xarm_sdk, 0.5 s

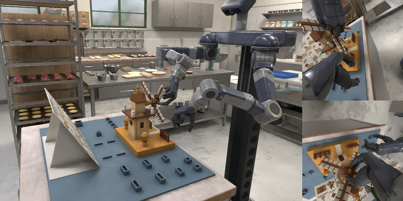R 569 0 1121, 80 -39 -47, -7 70 -71, 27, tips 15 25 124, 24 66 125, 6 67 125, -11 43 56, -22 42 51. L 524 170 1020, 0 0 -100, -42 91 0, 45, tips 15 -17 124, 24 -76 125, 6 -77 126, -10 -40 66, -21 -39 59. Base. Camera 1132 979 1448, -45 -85 -28, -88 47 1
right.set_servo_cartesian([569.0, -0.4, 1120.5, -123.5, 32.2, -135.3])
right.set_gripper_position(236)
right.move_thumb(14.7, 24.9, 124.1)
right.move_index(23.6, 66.4, 124.5)
right.move_middle(6.2, 66.6, 124.5)
right.move_ring(-10.5, 43.1, 55.8)
right.move_little(-21.8, 41.6, 51.0)
left.set_servo_cartesian([523.7, 170.0, 1020.3, -180.0, 0.1, -155.1])
left.set_gripper_position(395)
left.move_thumb(14.6, -16.8, 124.4)
left.move_index(23.9, -76.0, 125.4)
left.move_middle(6.5, -76.8, 125.6)
left.move_ring(-9.8, -40.2, 66.0)
left.move_little(-21.2, -38.7, 59.5)
base.move(0.0, 0.0, 0.0)

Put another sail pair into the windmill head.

right.set_servo_cartesian([578.8, -0.2, 1118.9, -123.4, 32.3, -135.1])
right.set_gripper_position(101)
right.move_thumb(16.7, 46.8, 117.9)
right.move_index(22.2, 55.3, 120.8)
right.move_middle(5.6, 55.5, 120.4)
right.move_ring(-10.7, 43.5, 55.5)
right.move_little(-21.1, 40.7, 51.7)
left.set_servo_cartesian([523.8, 170.1, 1020.2, -180.0, 0.0, -155.1])
left.set_gripper_position(396)
left.move_thumb(14.7, -16.7, 124.4)
left.move_index(23.8, -76.9, 125.3)
left.move_middle(6.4, -76.8, 125.6)
left.move_ring(-9.9, -40.3, 66.2)
left.move_little(-21.0, -38.8, 59.5)
base.move(-0.1, 0.0, 0.0)
